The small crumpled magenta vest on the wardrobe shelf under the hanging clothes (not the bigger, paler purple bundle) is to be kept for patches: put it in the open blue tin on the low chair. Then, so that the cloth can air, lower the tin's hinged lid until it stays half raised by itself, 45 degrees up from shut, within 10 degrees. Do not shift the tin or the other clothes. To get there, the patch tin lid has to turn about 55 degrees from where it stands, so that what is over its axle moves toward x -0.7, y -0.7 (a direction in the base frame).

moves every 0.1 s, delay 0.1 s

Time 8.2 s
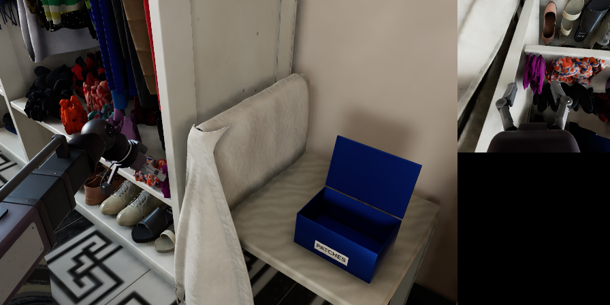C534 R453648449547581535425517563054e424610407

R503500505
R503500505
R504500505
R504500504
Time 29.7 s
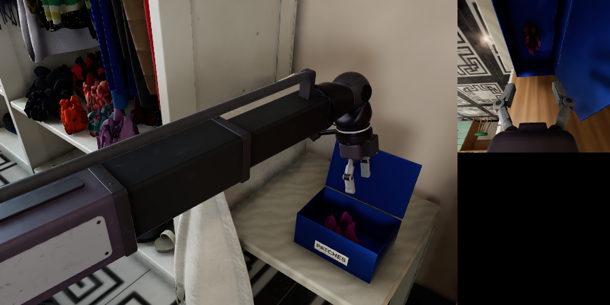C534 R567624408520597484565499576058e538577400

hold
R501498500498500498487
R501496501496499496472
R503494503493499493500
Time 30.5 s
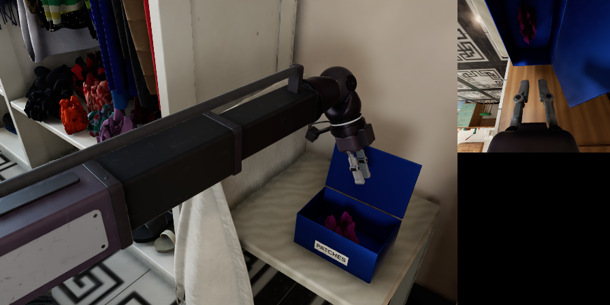C534 R569620410536589471564499577014e534577407

R511484511490500488500
R512483513489500487500
R513482514489500488500
R514484516491500490500
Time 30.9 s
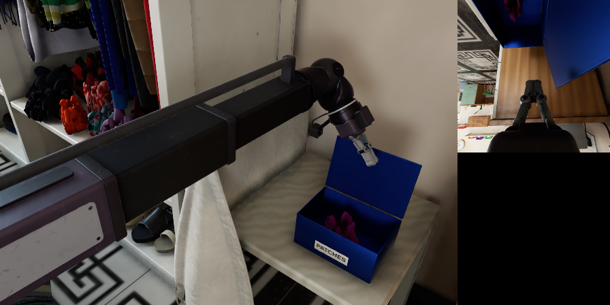C534 R574613415551575458564499577000e532577417

R515486516493500491500
R516490517495500494500
R516494519497500497500
R516497519499500498500
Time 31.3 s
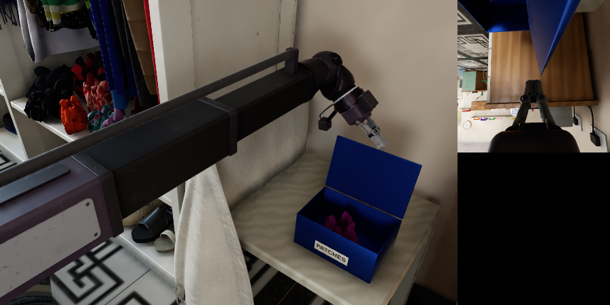C534 R581608423559564451564500577000e534577427

R514500517
R512503515502500502500
R509507512504500505500
R506512507506500507500
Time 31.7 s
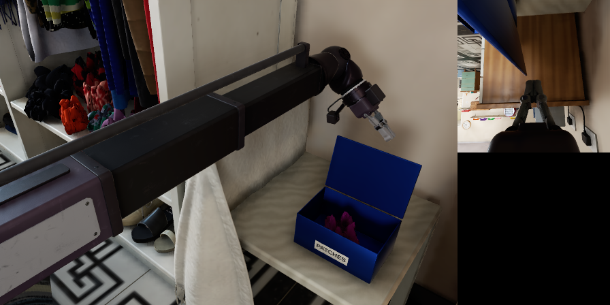C534 R587608430558566452564499577000e541577435

R502515503508500509500
R500515500508500510500
R499512499508500509500
R499510499506500507500
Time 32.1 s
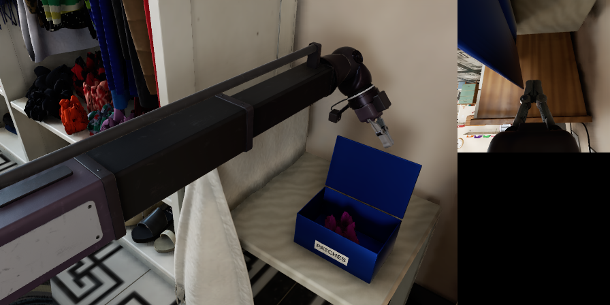C534 R588614431548578460564500576000e546577434

R498506498504499504500
R499503498502500502500
hold
hold
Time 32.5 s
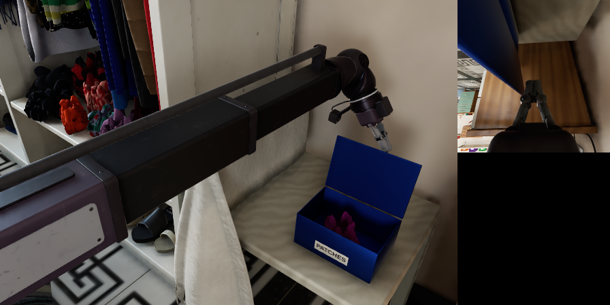C534 R587616430544582464564499577000e548577431

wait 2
R498500498
R497500497
R496500496
R496500496
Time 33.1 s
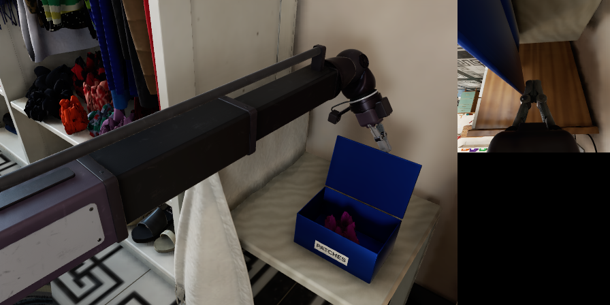C534 R587616430544582464564499576000e547577430

R496500495
R496500496
R497500496
R497500496
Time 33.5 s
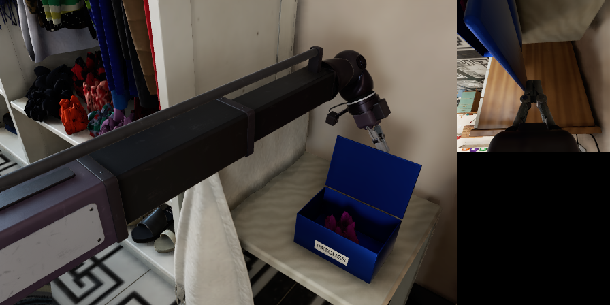C534 R585616428544582464564499576000e546577428

R496500495
R496500495
R496500496
R497500496
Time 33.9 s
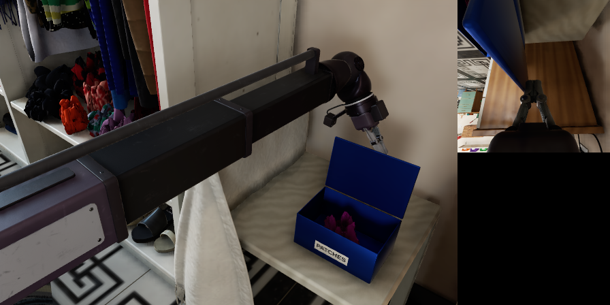C534 R583616426544582464564499576000e544577427

R496500496
R496500495
R496500495
R497500496500499500500
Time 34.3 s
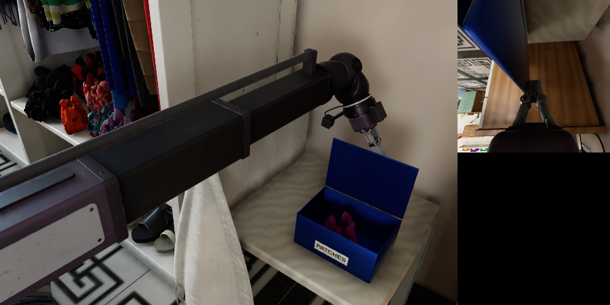C534 R582616424544582464564499576000e542577425

R497500496
R497500495
R497501495
R496501496500500501500
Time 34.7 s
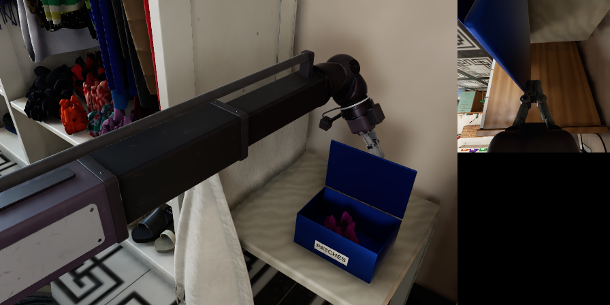C534 R580616422544582464564499577000e541577423

R496501496
R497500496501500501500
R497501496
R497501496
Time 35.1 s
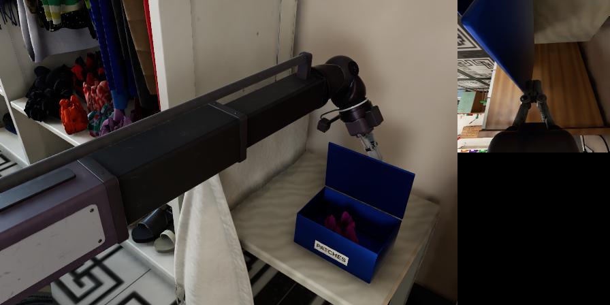C534 R579617420543583465564500577000e540577421

R496501495501500501500
R496501495
R496501496501500501500
R496501497
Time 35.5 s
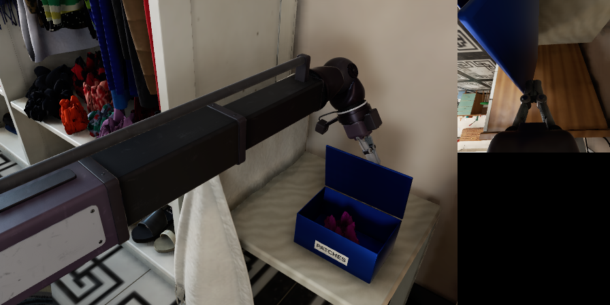C534 R577617418542584466564499577000e538577418

R497501496501500501500
R498501497
hold
hold
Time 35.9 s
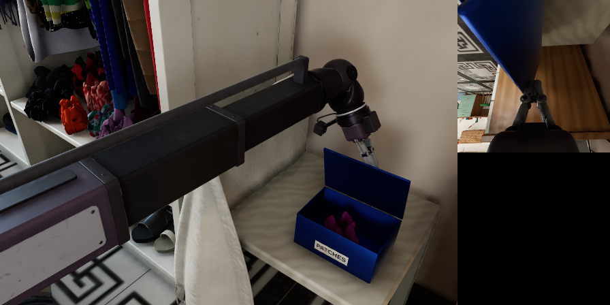C534 R576618417541585467564499577000e537577416

hold
R498501499500501501500
R497502497501501502500
R496502496501501502500
R496502496501500502500
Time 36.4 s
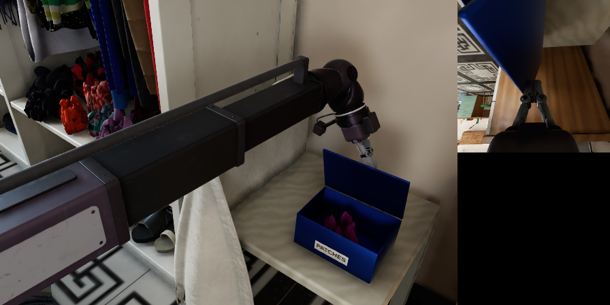C534 R575618416540586467564500577000e537577415

R496502497502500502500
R496502497502500502500
R496502496502500503500
R496503496502500503500
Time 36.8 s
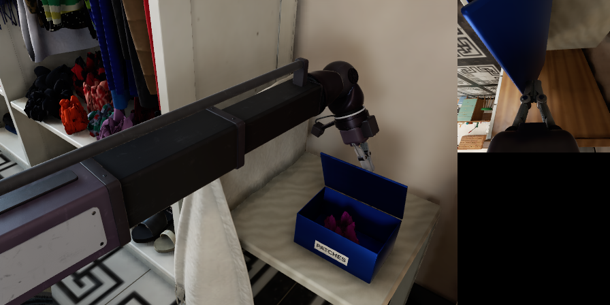C534 R573619415537587469565500576000e537577413

R496503496502500503500
R497503497502500503500
R497502497503500503500
R497502496503500503500
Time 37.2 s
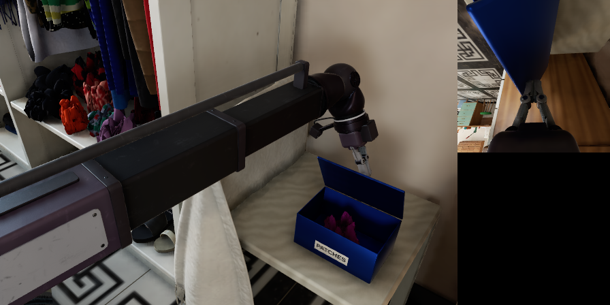C534 R572621413533590472564500576000e537577410

R497503496503500503500
R497504496503500504500
R497504496504500504500
R497503496504500504500
